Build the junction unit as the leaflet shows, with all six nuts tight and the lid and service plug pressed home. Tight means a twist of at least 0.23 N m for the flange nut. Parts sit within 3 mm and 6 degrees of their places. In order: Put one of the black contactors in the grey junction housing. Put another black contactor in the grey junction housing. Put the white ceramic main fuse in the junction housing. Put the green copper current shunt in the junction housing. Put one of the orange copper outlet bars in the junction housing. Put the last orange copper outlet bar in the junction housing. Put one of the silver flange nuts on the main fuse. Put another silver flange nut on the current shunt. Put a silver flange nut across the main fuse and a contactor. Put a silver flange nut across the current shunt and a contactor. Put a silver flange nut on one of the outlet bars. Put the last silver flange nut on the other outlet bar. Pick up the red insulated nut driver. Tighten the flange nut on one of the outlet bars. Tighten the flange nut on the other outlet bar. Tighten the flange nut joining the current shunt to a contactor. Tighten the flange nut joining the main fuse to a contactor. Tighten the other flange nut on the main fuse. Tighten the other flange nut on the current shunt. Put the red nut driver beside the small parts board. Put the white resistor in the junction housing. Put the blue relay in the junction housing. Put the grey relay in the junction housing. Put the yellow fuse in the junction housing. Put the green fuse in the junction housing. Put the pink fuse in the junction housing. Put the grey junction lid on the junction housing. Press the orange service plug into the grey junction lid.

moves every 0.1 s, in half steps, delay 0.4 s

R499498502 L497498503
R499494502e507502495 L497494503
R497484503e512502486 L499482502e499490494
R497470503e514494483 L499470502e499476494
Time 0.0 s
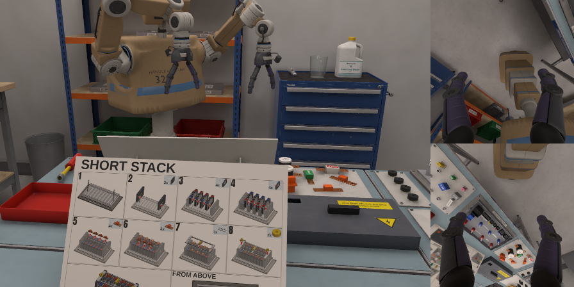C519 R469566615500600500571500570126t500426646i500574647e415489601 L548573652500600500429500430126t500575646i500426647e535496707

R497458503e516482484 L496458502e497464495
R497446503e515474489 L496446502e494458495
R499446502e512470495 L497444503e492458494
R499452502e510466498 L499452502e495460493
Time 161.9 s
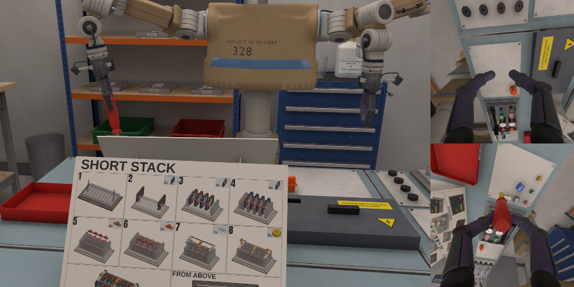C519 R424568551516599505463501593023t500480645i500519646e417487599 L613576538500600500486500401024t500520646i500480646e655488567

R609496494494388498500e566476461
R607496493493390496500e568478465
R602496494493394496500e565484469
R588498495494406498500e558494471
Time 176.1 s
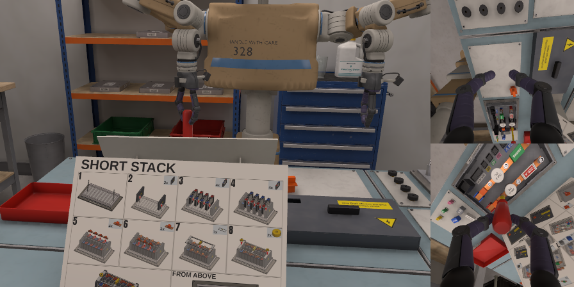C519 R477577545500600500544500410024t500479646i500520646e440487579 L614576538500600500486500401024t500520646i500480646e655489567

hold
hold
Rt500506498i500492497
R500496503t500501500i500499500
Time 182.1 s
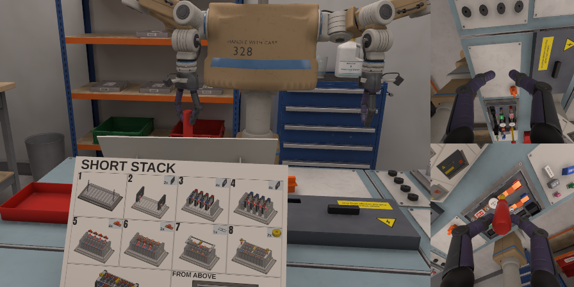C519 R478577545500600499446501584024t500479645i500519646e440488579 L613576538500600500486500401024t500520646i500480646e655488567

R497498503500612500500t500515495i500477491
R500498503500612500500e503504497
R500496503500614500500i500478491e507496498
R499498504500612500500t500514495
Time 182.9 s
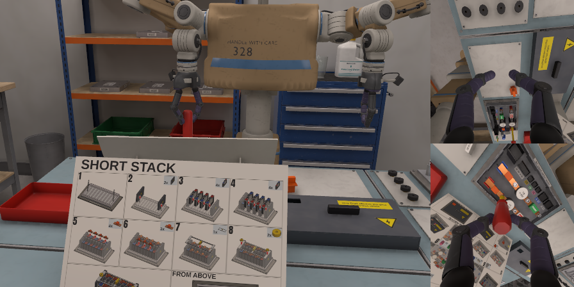C519 R478577545500600500584500554024t500479645i500520646e440487579 L613576538500600500486500401024t500520646i500480646e655489567

R500498503500614500500
R499498504500612500500e500506497
R497498503500612500500e503496500
R497498503498612499500
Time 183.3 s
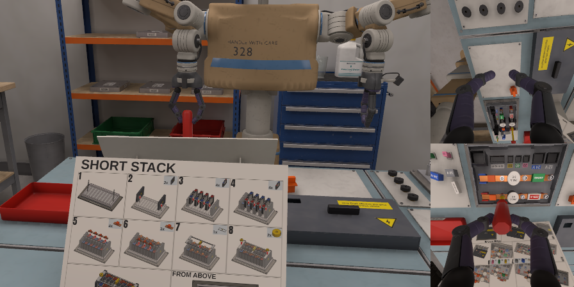C519 R478577545500600500593501463024t500479645i500520646e441487579 L613576538500600500486500401024t500520646i500480646e655489567

R500498503498614499500e496510499
R499498504500586500500
R499498504500542500500
R500498503500512500500
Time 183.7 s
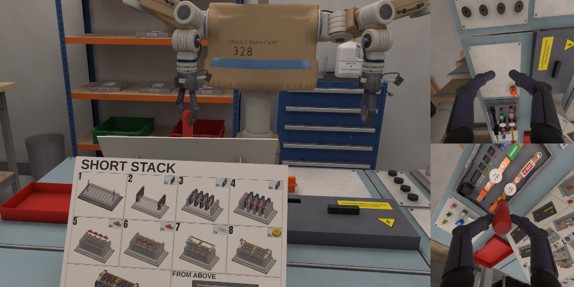C519 R478577545500600500534500406024t500479645i500520646e440488579 L614576538500600500486500401024t500520646i500480646e655489567

hold
hold
Rt500506498i500491497
R497496503t500501500i500499500
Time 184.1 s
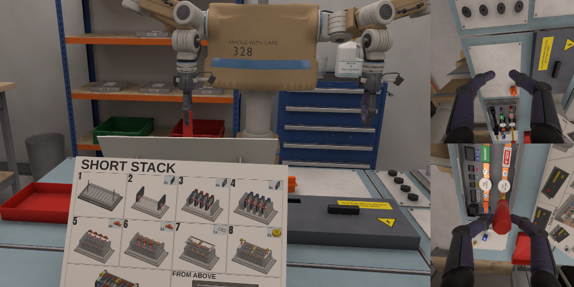C519 R478577545500600500495500400024t500479645i500520646e440489578 L613576538500600500486500401024t500520646i500480646e655489567

Rt500498500i500502500
Rt500496500i500504500
Rt500495500i500504500
hold
Rt500498500i500503500
hold
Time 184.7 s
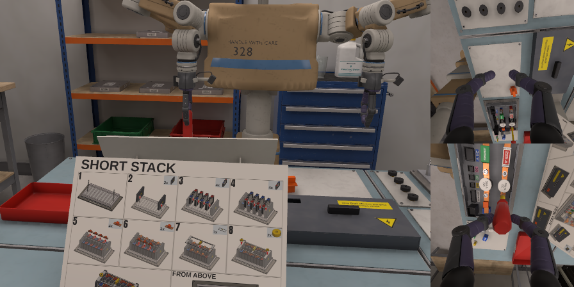C519 R478577545500600500495500400028t500477646i500522647e440489578 L613576538500600500486500401024t500520646i500480646e655489567

R500498503500490500500
R500498503500476500500i500501500
R497498503500450500500t500499500
R497498503498418499500
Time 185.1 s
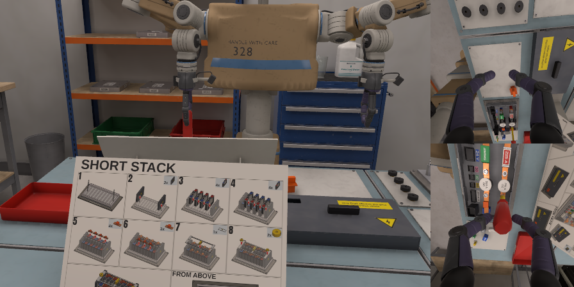C519 R478577545500600500495500400036t500473646i500526646e440489578 L614576538500600500486500401024t500520646i500480646e655489567

R500498503498396499500e507488501
R500498503500390500500
R499498502500388500500e513482500
R497498503500388500500
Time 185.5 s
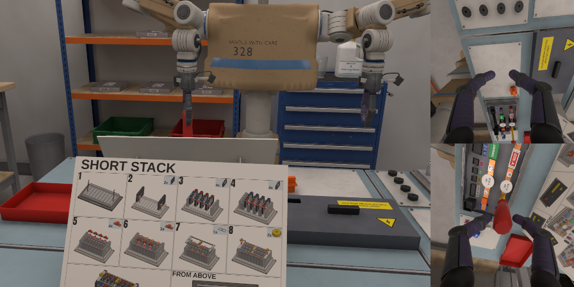C519 R478577545500600500533500405038t500473646i500527646e440488579 L614576538500600500486500401024t500520646i500480646e655489567

R499496504500388500500
R499498504500388500500
R499498502500390500500e514482502
R499498502500388500500
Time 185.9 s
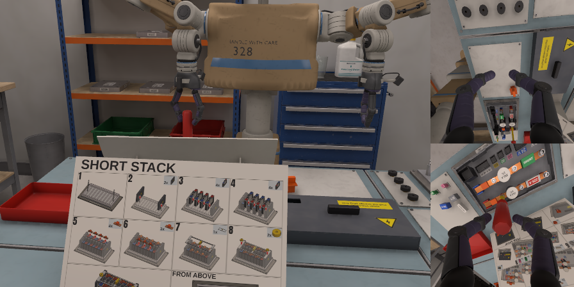C519 R478577545500600500587500451038t500472646i500527646e441485579 L614576538500600500486500401024t500520646i500480646e655489567

R499496504500388500500e506496499
R499496504500390500500
R497498503500388500500e501504498
R499498502500388500500
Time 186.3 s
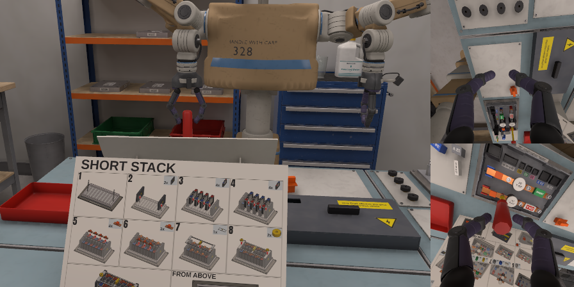C519 R478577545500600500591500542038t500472646i500527646e444481580 L613576538500600500486500401024t500520646i500480646e655489567

R499498502500390500500
R499498504498388499500e500504497
R499498504498390499500
R497498503500390500500e500506497
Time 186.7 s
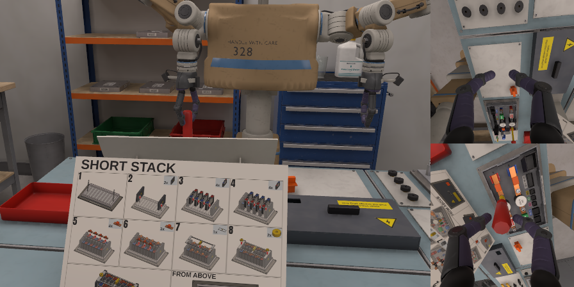C519 R478577545500600500530500595038t500472646i500527646e444481580 L613576538500600500486500401024t500520646i500480646e655489567

R499498502500388500500
R499498502500386500500e501502498
R500496503498388499500e500504497
R499496504498388499500
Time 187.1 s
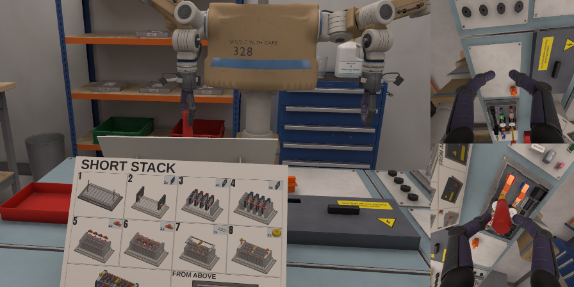C519 R478577545500600500450500586038t500472646i500527646e444480580 L613576538500600500486500401024t500520646i500480646e655489567

R497498503500388500500e501504498
R497498503500386500500
R499498502500390500500
R500498503500388500500
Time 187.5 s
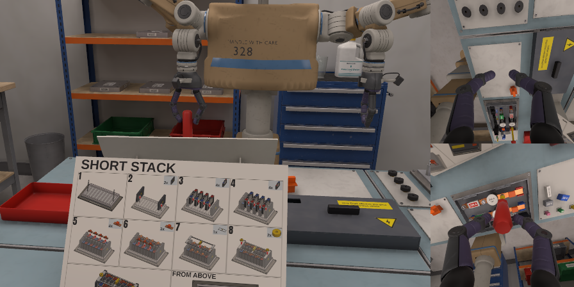C519 R478577545500600500402500521038t500472646i500527646e444480580 L614576538500600500486500401024t500520646i500480646e655488567

R499498504500414500500
R499498504500456500500
hold
hold
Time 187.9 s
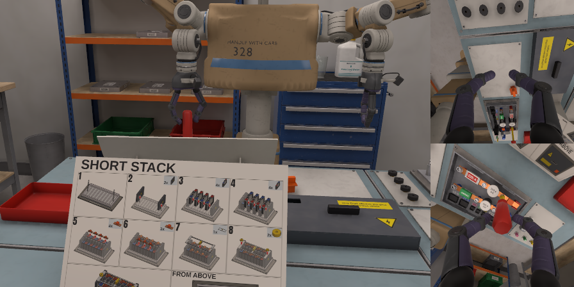C519 R478577545500600500413500450038t500472646i500527646e444480580 L613576538500600500486500401024t500520646i500480646e655489567

Rt500504500i500495500
R499496502
Rt500504500
Rt500504500i500496500
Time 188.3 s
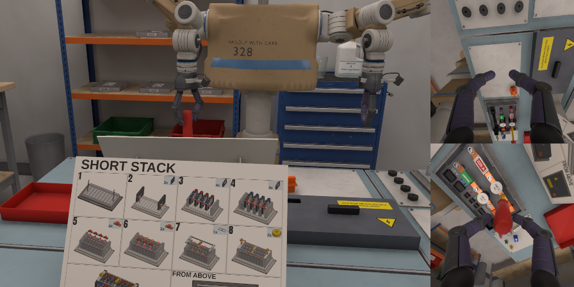C519 R478577545500600500432500427038t500472646i500527646e445478581 L614576538500600500486500401024t500520646i500480646e655489567

Rt500507498i500489497
Rt500503500i500498500
Rt500509497i500485495
Rt500519493i500473488
Rt500521491i500469485
R497498503498510499500t500519492i500472487
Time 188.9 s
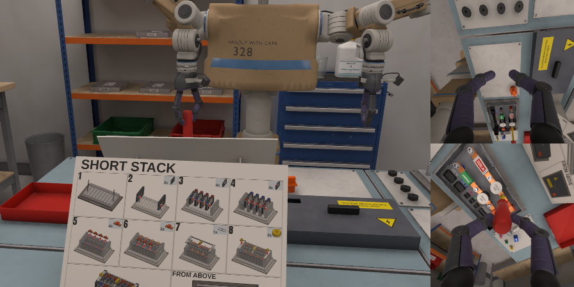C519 R478577545500600500432500427026t500478646i500521646e446478581 L614576538500600500486500401024t500520646i500480646e655489567

R497498503498528499500t500516494i500476490
R499498504500562500500t500514495i500478491
R500498503500594500500t500513495i500480492
R500498503500610500500t500512496i500481493
R497498503500612500500i500482493
R497498503500612500500
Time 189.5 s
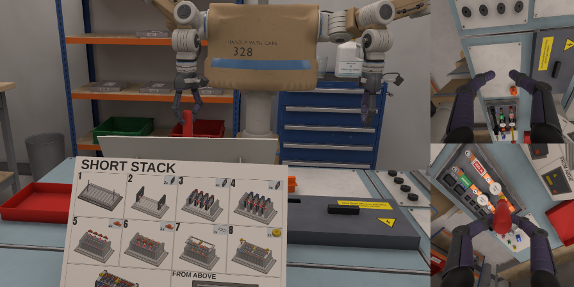C519 R477577545500600500421500438024t500479645i500520646e444479581 L614576538500600500486500401024t500520646i500480646e655489567

R500498503500614500500t500511496i500483494e498514493
R500498503500612500500
R500498503500612500500i500484494
R499498504500612500500
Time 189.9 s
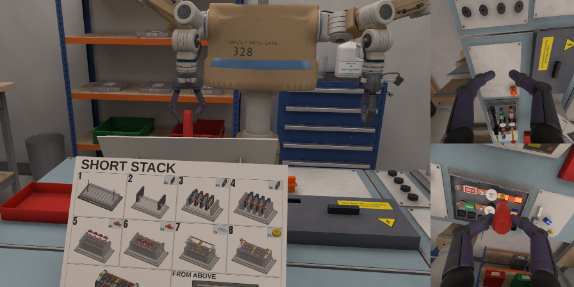C519 R478577545500600500400500503024t500479645i500520646e442482580 L614576538500600500486500401024t500520646i500480646e655489567

R499498504500614500500t500510497
R500498503500614500500e504510495
R499498502500612500500e510496498
R497498503500610500500
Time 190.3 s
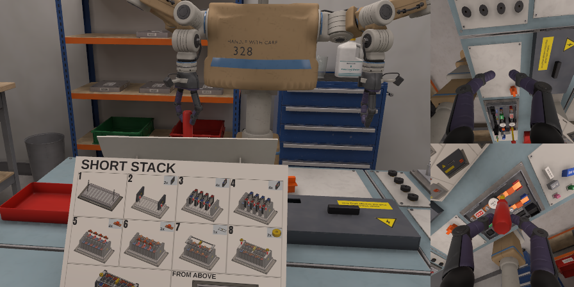C519 R478577545500600500445500583024t500479645i500520646e440487579 L614576538500600500486500401024t500520646i500480646e655489567

R499498504500614500500i500485495e505500497
R500498503500612500500e508498496
R499498502500610500500t500510497i500486495
R499498502500612500500t500509497e503504497
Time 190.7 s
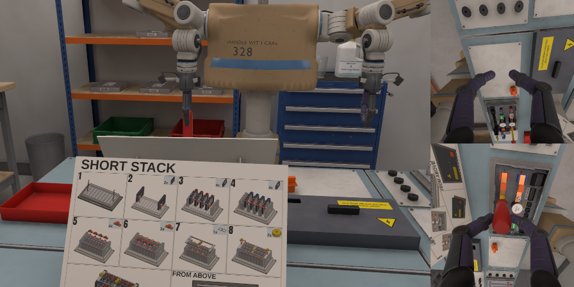C519 R478577545500600500526500597024t500479646i500520646e440488579 L614576538500600500486500401024t500520646i500480646e655489567

R499498504500614500500e504498498
R499498504500612500500
R497498503500610500500e504500498
R499498502501612498500
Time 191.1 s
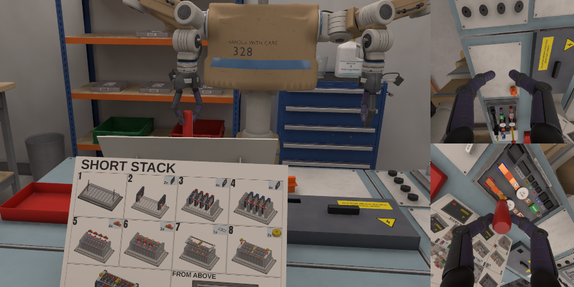C519 R478577545499600500589501545024t500479646i500520646e440488579 L614576538500600500486500401024t500520646i500480646e655489567

R500498503500612500500e498504499
R499498504500612500500e503498500
R499498504500614500500
R497498503500614500500e497512497
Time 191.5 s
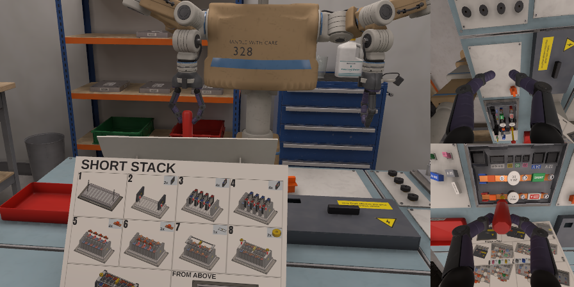C519 R477577545499600501593501463024t500479646i500520646e440488578 L613576538500600500486500401024t500520646i500480646e655489567

R499498502498604499500
R500498503498566499500
R499498504500524500500
hold
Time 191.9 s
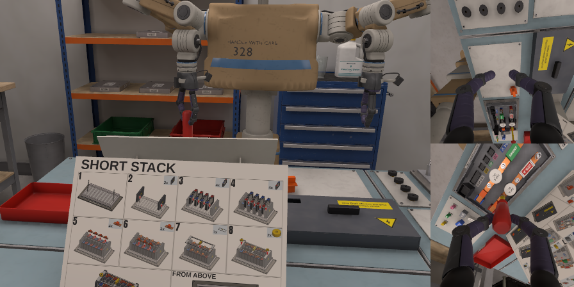C519 R478577545500600501535501406024t500479646i500520646e440489578 L614576538500600500486500401024t500520646i500480646e655489567

hold
Rt500507498i500490497
Rt500502499i500496499
Rt500499500i500501500e508490499
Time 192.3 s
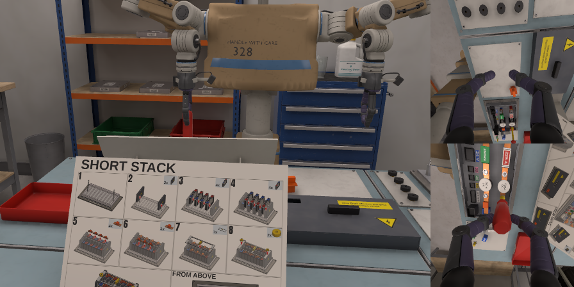C519 R477577545501600500495500400024t500479646i500520646e439490578 L613576538500600500486500401024t500520646i500480646e655489567

Rt500497500i500503500
Rt500495500i500505500
Rt500494500i500506500
Rt500497500
hold
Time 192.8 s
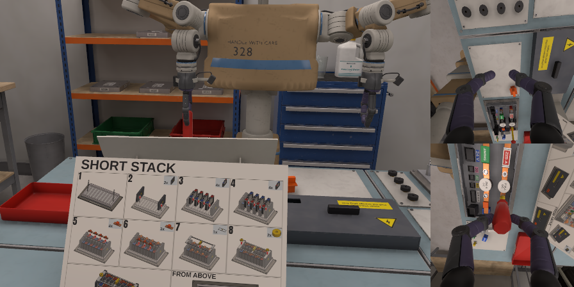C519 R478577545500600500496500400027t500477646i500521647e440489579 L613576538500600500486500401024t500520646i500480646e655489567

R497498503500498500500i500501500
R499498504500486500500e506492499
R500498503500466500500
R499498502500428500500
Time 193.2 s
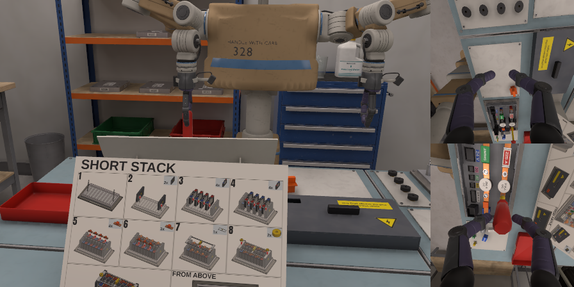C519 R478577545500600500496500400038t500472646i500527647e440489579 L613576538500600500486500401024t500520646i500480646e655489567

R499498502498396499500
R499496504498384499500
R499496504500382500500
R499498502500380500500
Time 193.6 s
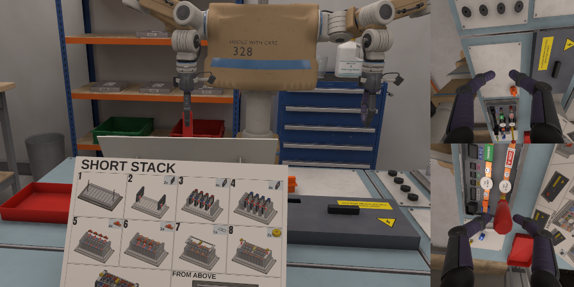C519 R478578545500600501515501401038t500472646i500527647e441487579 L613576538500600500486500401024t500520646i500480646e655489567

R499498502500380500500e516482500
R497498503500380500500
R499496504500382500500
R499498504500380500500
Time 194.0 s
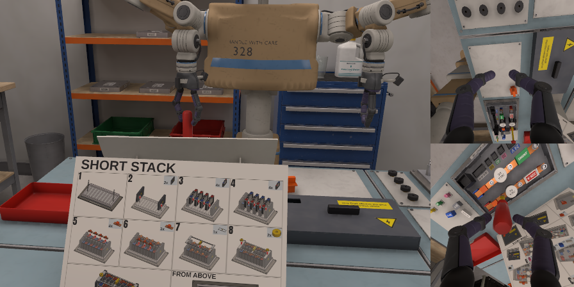C519 R478577545500600501585500447038t500472646i500527647e442484579 L613576538500600500486500401024t500520646i500480646e655489567

R499498502498380499500e503500500
R499498502498382499500
R499498504500380500500e503504497
R499496504500380500500
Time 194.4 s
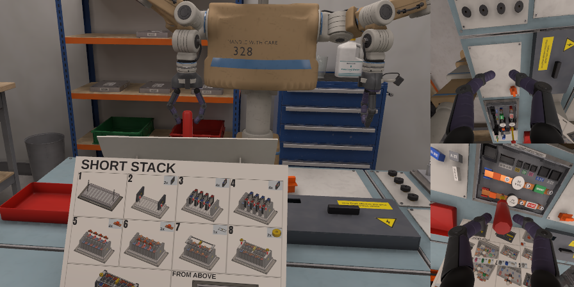C519 R478578545500600501594500534038t500472646i500527647e444481580 L614576538500600500486500401024t500520646i500480646e655489567

R499498502500382500500e500504497
R499498502500380500500
R499498502498378499500e501502498
R499498504498380499500e498506499
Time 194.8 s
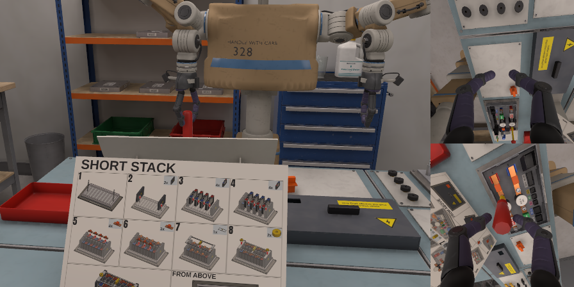C519 R478578545500600500532500595038t500472646i500527647e444480580 L613576538500600500486500401024t500520646i500480646e655489567

R499498504500378500500
R497498503500382500500e503504497
R499496502498382499500
R499498502498382499500e500504497
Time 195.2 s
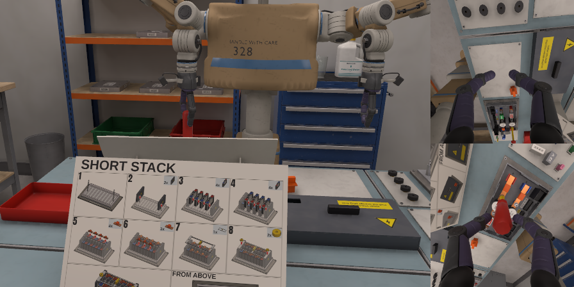C519 R478578545500600500446500584038t500472646i500527647e444481580 L614576538500600500486500401024t500520646i500480646e655489567

R499498504500380500500
R499498504500380500500
R499496502500388500500
R499496502500428500500
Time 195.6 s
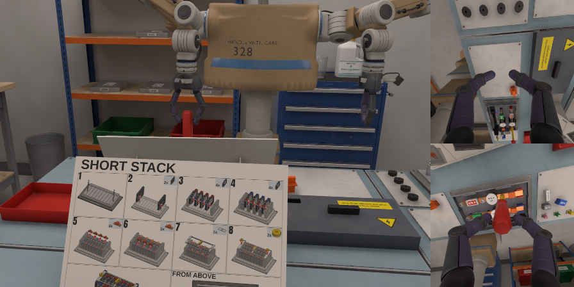C519 R478578545500600500401500510038t500472646i500527647e443480580 L614576538500600500486500401024t500520646i500480646e655489567

hold
hold
hold
Rt500511500i500489500
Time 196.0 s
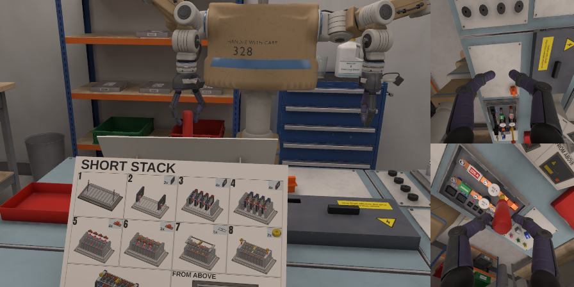C519 R478577545500600500425500433038t500472646i500527647e445478580 L614576538500600500486500401024t500520646i500480646e655489567

R499498504t500507498i500489497
Rt500503500i500496500
Rt500503499i500495498
Rt500517494i500479492
Rt500528488i500463481
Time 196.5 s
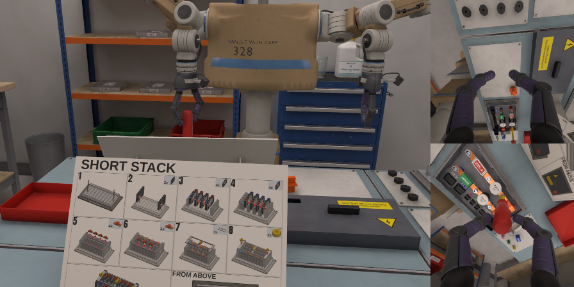C519 R478577545500600500428500430030t500477646i500523647e445478580 L614576538500600500486500401024t500520646i500480646e655489567

Rt500531484i500457475
hold
R499496504500506500500
R499496504500516500500t500529485
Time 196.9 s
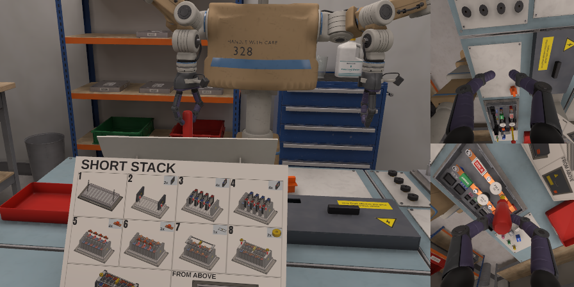C519 R478578545500600500428500430024t500480645i500520646e445478580 L614576538500600500486500401024t500520646i500480646e655489567

R499496502500542500500
R499498502500578500500
R500498503500602500500
R499496504498608499500
